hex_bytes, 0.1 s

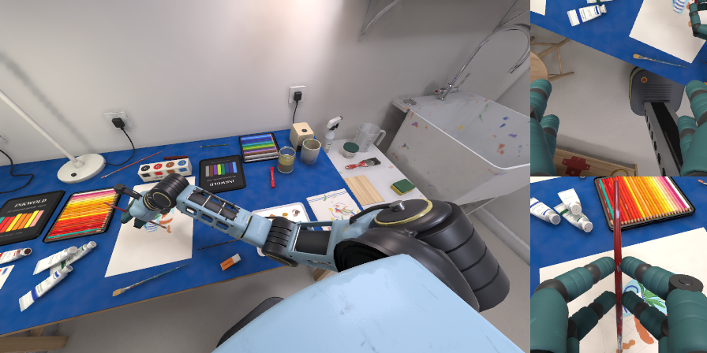R -403 489 273, -78 62 5, 6 -1 100, 3, tips 19 -10 131, 19 9 131, -19 10 131, -19 -10 131. L -502 210 78, 0 100 0, 83 0 56, 112, tips 19 66 131, 19 -66 131, -19 -66 131, -19 66 131. Base. Head -34 49. Camera 613, 0 75 66, 100 0 0

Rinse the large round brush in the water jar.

7D07D47C6800800800FFF80080080080080080080080080080080080080080080080080080000080080080080080080080080080080080080084C81A800800800
